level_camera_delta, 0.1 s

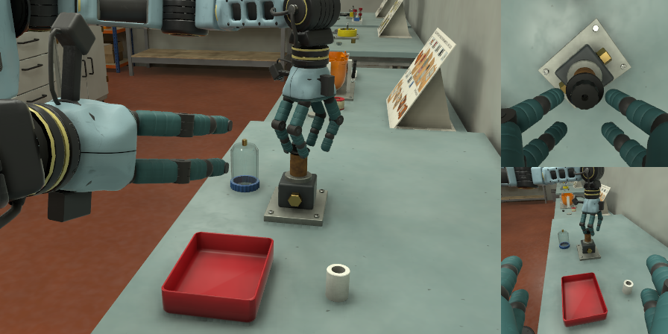R -91 147 463, 35 24 91, 93 1 -36, 112, tips 19 -66 131, 19 66 131, -19 66 131, -19 -66 131. L 95 285 857, 0 100 0, 78 0 62, 37, tips 18 27 131, 19 -27 131, -19 -25 130, -19 25 130. Base. Camera 410, 0 35 93, 100 0 0

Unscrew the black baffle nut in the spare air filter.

R500500500500500500500 L489501496500569500499t500500500i500500500m500499501r500501501
